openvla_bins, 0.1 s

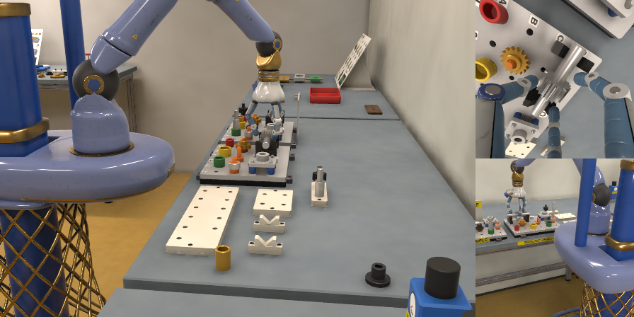R 90 -78 1488, 1 96 29, 99 3 -14, 60, tips 0 -35 146, 35 19 148, -34 19 148. Base. Camera 446, -1 -95 -30

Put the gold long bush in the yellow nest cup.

128 123 126 128 128 128 95 128 130 128 126 127 128 130 127 128 128 128 128
